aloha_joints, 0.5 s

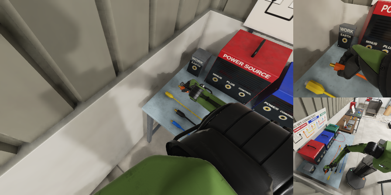R joints -15 43 82 -39 102, 414 -528 70, 41 9 -91, 32 -95 5, 20, tips 14 28 124, 23 62 125, 7 63 125, -10 43 56. Torso joints 909. Base. Head -33 58. Camera 107 -38 800, 44 -29 -85, -55 -84 0
[-0.265, 0.757, 1.429, -0.673, 1.778, 0.21, 0.014, 0.028, 0.124, 0.023, 0.062, 0.125, 0.007, 0.063, 0.125, -0.010, 0.043, 0.056, 0.909, 0.000, 0.000, 0.000, -0.577, 1.013]

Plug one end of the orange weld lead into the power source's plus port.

[-0.289, 0.771, 1.444, -0.669, 1.802, 0.05, 0.019, 0.065, 0.108, 0.021, 0.044, 0.118, 0.006, 0.046, 0.116, -0.010, 0.043, 0.056, 0.909, 0.064, -0.004, -0.121, -0.576, 1.013]
